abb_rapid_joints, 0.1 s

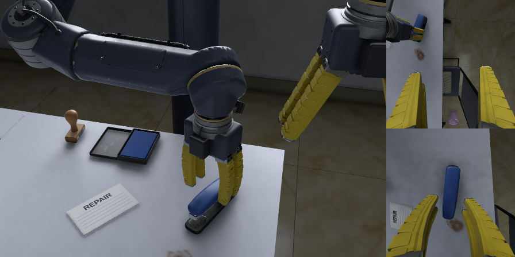R joints 63 6 -84 82 98 -109 144, 554 76 73, 0 0 -100, 55 84 0, 57. L joints 83 34 -73 80 127 -127 90, 687 242 312, 0 0 -100, 0 100 0, 110. Camera 1094 86 620, -80 -7 -60, -8 100 -1
T_ROB_R: MoveAbsJ [63.1,5.7,-83.5,82.5,98.0,-109.0,143.5], vmax, fine, tool0;
T_ROB_R: g_MoveTo 56.6;
T_ROB_L: MoveAbsJ [83.0,33.6,-73.4,80.0,126.8,-126.7,89.7], vmax, fine, tool0;
T_ROB_L: g_MoveTo 110.1;

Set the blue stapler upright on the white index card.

T_ROB_R: MoveAbsJ [63.2,5.6,-83.7,82.9,98.3,-109.1,144.2], vmax, fine, tool0;
T_ROB_R: g_MoveTo 65.9;
